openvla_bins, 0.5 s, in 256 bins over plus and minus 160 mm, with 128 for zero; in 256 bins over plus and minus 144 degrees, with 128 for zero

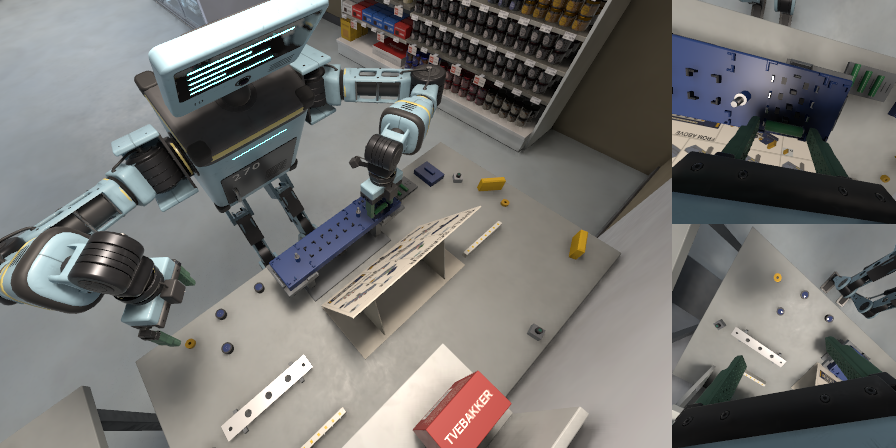R -306 170 604, 7 55 83, -3 -83 55, 110. L 128 -52 888, 8 56 83, 76 -57 31, 66. Base. Camera 887, -7 -56 -83

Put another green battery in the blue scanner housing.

128 128 128 128 128 128 255 128 115 115 128 127 127 152 128 128 128
